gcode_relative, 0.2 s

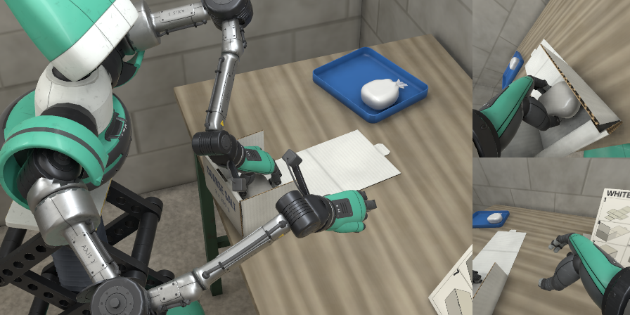R 574 -151 161, -12 56 -82, 95 30 7, 70, tips 15 4 124, 24 89 125, 6 89 125, -10 41 66, -21 39 59. L 402 33 32, -9 16 -98, -89 -46 1, 40, tips 14 -18 124, 24 -74 125, 7 -72 125, -10 -43 56, -22 -41 51. Base. Camera 532 -1233 1253, -10 74 -66, 99 9 -5

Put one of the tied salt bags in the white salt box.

T1 G91 G1 X0.0 Y0.0 Z0.0 A0.0 B0.0 C0.0 S70.4
T2 G91 G1 X0.1 Y-0.3 Z-4.4 A0.0 B0.0 C0.0 S39.1
T2 M100 (thumb) -0.5 15.3 2.0
T2 M100 (index) 0.8 -10.9 1.2
T2 M100 (middle) -0.3 -11.5 1.8
T2 M100 (ring) 0.4 1.7 5.6
T2 M100 (little) 0.5 1.6 4.7
